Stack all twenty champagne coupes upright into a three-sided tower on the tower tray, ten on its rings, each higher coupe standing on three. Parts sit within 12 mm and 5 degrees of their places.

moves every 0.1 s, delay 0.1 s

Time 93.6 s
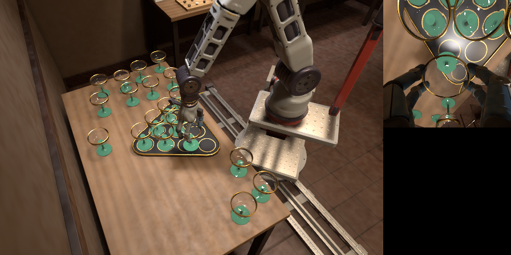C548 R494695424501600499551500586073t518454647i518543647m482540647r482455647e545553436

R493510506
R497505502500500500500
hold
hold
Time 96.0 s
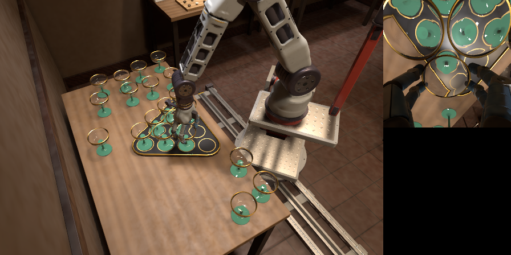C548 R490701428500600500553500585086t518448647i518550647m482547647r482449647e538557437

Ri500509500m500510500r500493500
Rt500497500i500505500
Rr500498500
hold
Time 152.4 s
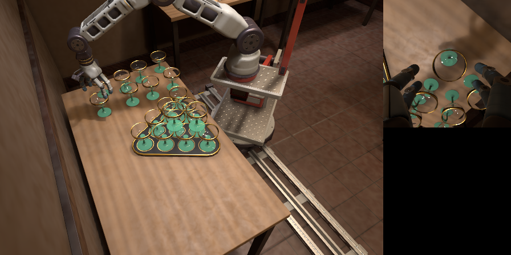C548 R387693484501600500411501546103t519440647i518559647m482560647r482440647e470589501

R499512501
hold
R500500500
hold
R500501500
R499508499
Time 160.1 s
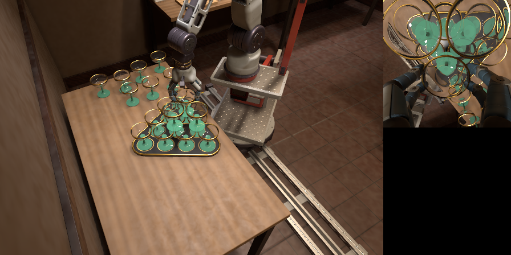C548 R490677455500600500400500504076t519452647i518544647m482542647r482453646e536544498

Rt500495500i500505500m500506500r500495500
Rt500492500i500510500m500512500r500491500
Rt500490500i500512500m500514500r500490500
Rt500491500i500511500m500512500r500491500
Rt500495500r500495500
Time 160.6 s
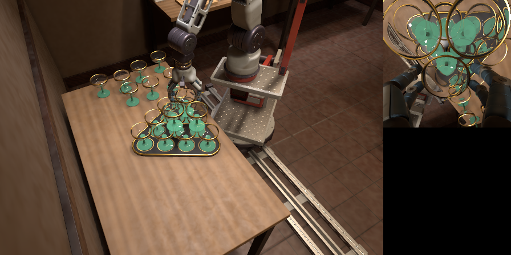C548 R490677455500600500400500504093t519444647i518553647m482553647r482445647e536544498

Rt500499500r500498500
hold
hold
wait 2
R500490500
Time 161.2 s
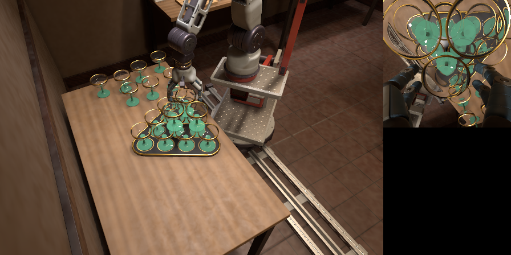C548 R490677455500600500400500504103t519440647i518559647m482559647r482440647e536544498

R500480501
R497474505500503501500
R493475510500506500500
R487485518500511500500
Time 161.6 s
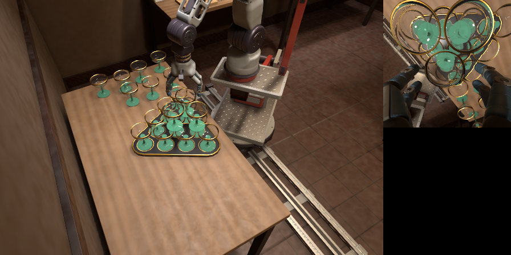C548 R489668456500600500400500506103t519440647i518559647m482559647r482440647e541543503

R481499524500516500500
R478506527500518500500
R478507528501518500500
R478507528501518500500
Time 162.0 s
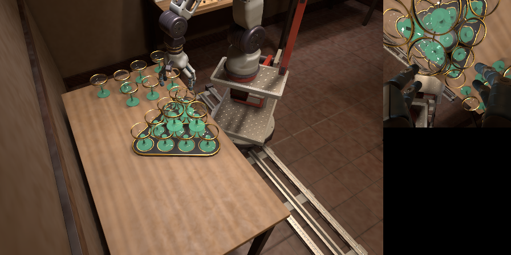C548 R480668468500600500405500532103t519440647i518560647m482559647r482440647e539542507

R478507528500518500500
R478507528500519501500
R478507528501518501500
R478507528501518500500
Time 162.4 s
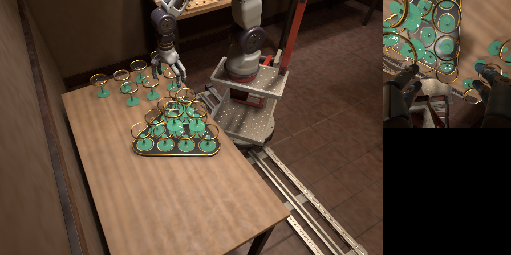C548 R471671479500600499416500554103t519440647i518560647m482559647r482440647e535543508

R478507528500518500500
R478507528500518500500
R478507528501518501500
R479507528501518501500
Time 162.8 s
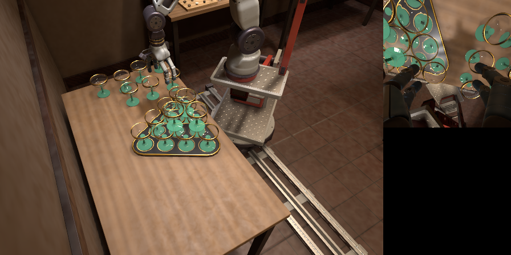C548 R462673491500600499433501574103t519440647i518560647m482559647r482440647e528545509

R479507528501518500500
R479508527500518500500
R480511526500518500500
R481516526501517500500
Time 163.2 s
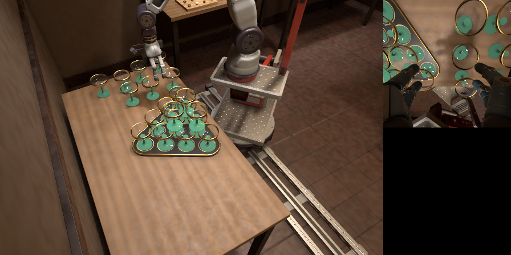C548 R453677503500600499456501590103t519440647i518560647m482559647r482440647e520547512

R482523524501515500500
R485529518500511501500
R490533512500508501500
R495529507
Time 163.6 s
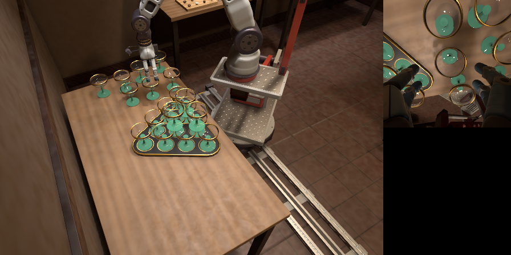C548 R446688512500600499474501597103t519440647i518560647m482559647r482440647e509552515

R498522503501502500500
R500512501
hold
hold
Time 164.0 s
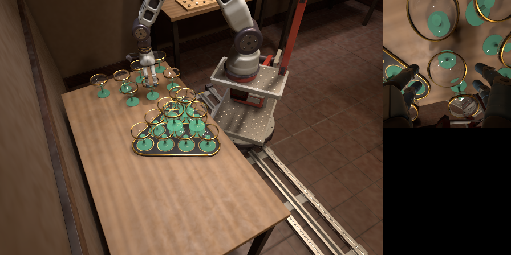C548 R445696513500600500477500597103t519440647i518560647m482559647r482440647e501557516

hold
R499508500
R498516501
R499519501
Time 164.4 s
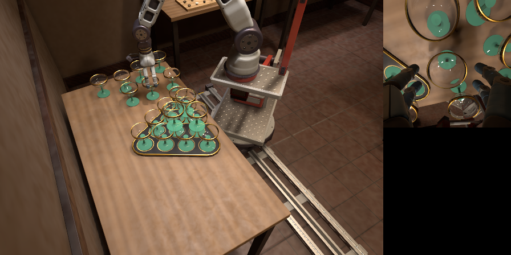C548 R445698513500600500477500597103t519440647i518560647m482559647r482440647e500557515

R500515501
R500509500
hold
R500500500
